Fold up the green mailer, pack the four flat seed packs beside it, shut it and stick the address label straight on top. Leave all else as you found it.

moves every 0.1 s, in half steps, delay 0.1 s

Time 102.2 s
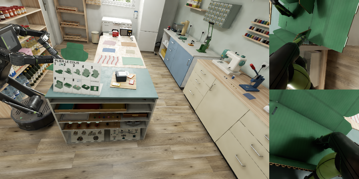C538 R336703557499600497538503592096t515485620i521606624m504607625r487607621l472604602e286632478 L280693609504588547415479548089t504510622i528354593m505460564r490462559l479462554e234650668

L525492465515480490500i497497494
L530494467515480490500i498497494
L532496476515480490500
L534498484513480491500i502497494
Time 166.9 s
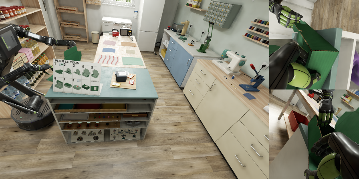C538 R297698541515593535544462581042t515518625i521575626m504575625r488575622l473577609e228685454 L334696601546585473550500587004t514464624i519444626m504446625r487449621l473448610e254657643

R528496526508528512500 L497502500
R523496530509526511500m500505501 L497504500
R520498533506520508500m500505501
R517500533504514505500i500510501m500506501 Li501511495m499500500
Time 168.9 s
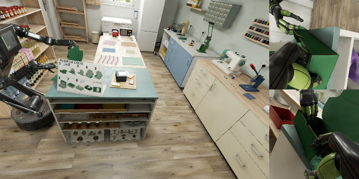C538 R305697549515591538567462564046t515518625i526585625m502574625r488576622l472578609e230693469 L334697603547585475549499587008t513474625i521451623m504450622r488451620l473448610e253657643

R490496485i495506500 Lt504470491
R489496481i494503500m504502501 Lt504472491i499508496
R490492479i494500500 Lt504475492i499511495m500501500
R492488478i493497499 Li499514494m500502499
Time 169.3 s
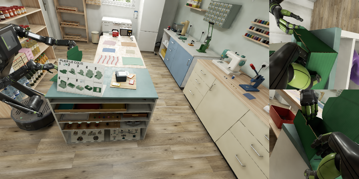C538 R304697545515591538567463565049t515518625i524586626m503578626r488576622l472578609e228692465 L334697602546585474550500587006t513469625i520446625m504449623r488451620l473448610e253657643

R492480478i493495499m504498499 Lt503478493m500503499
R493476482i494495499m503497499
R494478487i497495500
R498482491i500494500m500499500
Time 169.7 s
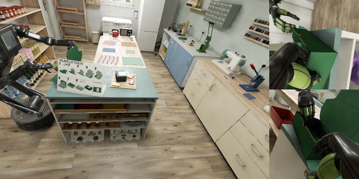C538 R302692541514591538567463564044t515518625i518580625m506575625r488576622l472578609e229690462 L333697602546585473550500587005t513468625i519447625m504450623r488451620l473448610e253657643

Ri502495500m499500500
hold
R497498500m499500500
Ri501499500m499500500
hold
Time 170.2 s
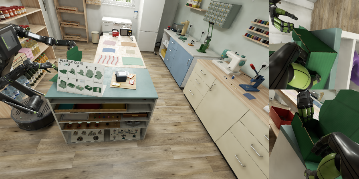C538 R302691540514591538567463564042t515518625i520575625m504575625r488576622l472578609e229689461 L333697602546585473550500587005t513468625i519447625m504450623r488451620l473448610e253657643

hold
R499500498i501500500 Lt502479493i501515493
hold
hold
hold
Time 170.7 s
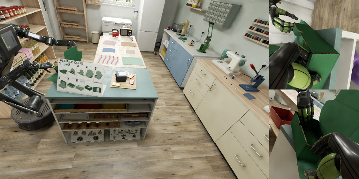C538 R303691540514591538567463564042t515518625i521575625m504575625r488576622l472578609e229689461 L333697601546585473550500587004t513469625i524449624m504449623r488450620l473448610e254657643

Lt502478493i496511495m500504498
Lt503479493
R498498491 Lt501490498i498505498m500502499
R498500476499504498500e484498490 Lt501500500i502500500m501500500r500500499
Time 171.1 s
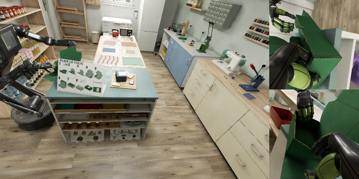C538 R302692539514591538567463565042t515518625i521575625m504575625r488576622l472578609e229689460 L333697601546585473550500586005t512469625i522449624m504449623r487450621l473448610e253657643

R500500460500506497500 Lt501502500i502498500m500498500r500498500l500497500
R501498449500506497500 Lt501504499i502496500m500495500r500496500l500495500
R507498444500508497500 L497502500501498502500t502509499i502485501m500489500r500486501l500485500
R514498446500508497500 L499500498504496505500t502519499i500474500m500479501r500475501l500472500
